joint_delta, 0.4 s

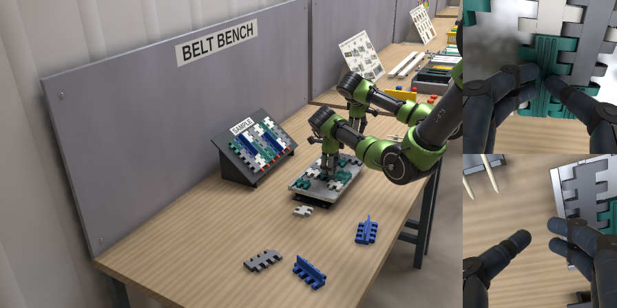R joints 6 13 94 -42 -105 -99, 526 -339 942, -1 0 -100, 15 99 0, 16, tips 0 -17 146, 12 16 147, -12 16 147. L joints -30 22 73 35 -76 117, 534 -110 898, 0 0 -100, 0 -100 0, 6, tips 0 14 145, 12 -9 147, -12 -9 147. Torso joints 719. Base. Camera 36 1111 1641, 54 -71 -45, -82 -57 -8

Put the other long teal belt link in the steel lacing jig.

R500500500500500500501t500500500i500500500m500500500 L500500497501503498504t500500501i500496499m500496499 B500500500
